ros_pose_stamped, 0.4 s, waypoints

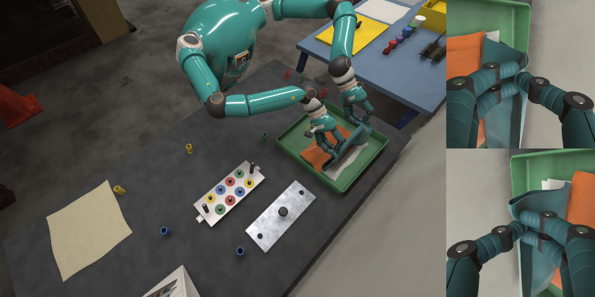R 758 -91 123, 76 2 -65, -65 -1 -76, 0, tips 0 -4 142, 12 7 144, -12 7 145. L 753 97 124, 76 2 -65, 65 1 76, 0, tips 0 4 142, 12 -10 146, -12 -9 144. Base. Camera 807 -615 777, -42 30 -86, 64 76 -5
right_pose: {position: {x: 0.7582, y: -0.0908, z: 0.1227}, orientation: {x: -0.650, y: 0.636, z: -0.291, w: 0.298}}
right_gripper: {position: 0.0000}
right_thumb: {thumb_x: 0.0000, thumb_y: -0.0038, thumb_z: 0.1416}
right_index: {index_x: 0.0115, index_y: 0.0074, index_z: 0.1437}
right_middle: {middle_x: -0.0115, middle_y: 0.0068, middle_z: 0.1447}
left_pose: {position: {x: 0.7528, y: 0.0970, z: 0.1236}, orientation: {x: 0.636, y: 0.649, z: 0.301, w: 0.289}}
left_gripper: {position: 0.0000}
left_thumb: {thumb_x: 0.0000, thumb_y: 0.0040, thumb_z: 0.1420}
left_index: {index_x: 0.0115, index_y: -0.0098, index_z: 0.1455}
left_middle: {middle_x: -0.0115, middle_y: -0.0086, middle_z: 0.1441}
base: {forward: 0.0000, left: 0.0000, turn_left: 0.000}

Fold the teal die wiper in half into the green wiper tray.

right_pose: {position: {x: 0.7338, y: -0.0913, z: 0.1053}, orientation: {x: -0.657, y: 0.642, z: -0.276, w: 0.283}}
right_thumb: {thumb_x: 0.0000, thumb_y: 0.0155, thumb_z: 0.1297}
right_index: {index_x: 0.0115, index_y: -0.0072, index_z: 0.1367}
right_middle: {middle_x: -0.0115, middle_y: -0.0122, middle_z: 0.1347}
left_pose: {position: {x: 0.7284, y: 0.0975, z: 0.1062}, orientation: {x: 0.643, y: 0.656, z: 0.284, w: 0.275}}
left_thumb: {thumb_x: 0.0000, thumb_y: -0.0154, thumb_z: 0.1289}
left_index: {index_x: 0.0115, index_y: 0.0104, index_z: 0.1361}
left_middle: {middle_x: -0.0115, middle_y: 0.0077, middle_z: 0.1363}
base: {forward: 0.0000, left: 0.0003, turn_left: 0.000}
